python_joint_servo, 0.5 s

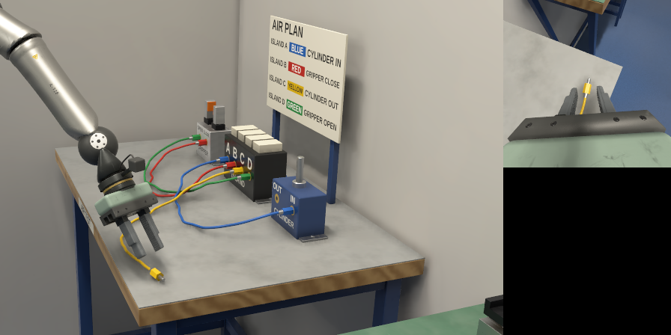R joints 13 33 -24 107 -30 10 58, 526 -386 59, 30 -54 -79, -87 -49 1, 36. Torso joints 482. Camera 215 -1572 626, 38 87 -31, 92 -39 3
arm.servo_j([0.233, 0.582, -0.426, 1.866, -0.523, 0.180, 1.017])
arm.gripper.move(0.036)
torso.move(0.482)

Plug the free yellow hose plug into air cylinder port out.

arm.servo_j([0.232, 0.689, -0.452, 1.840, -0.508, 0.100, 1.039])
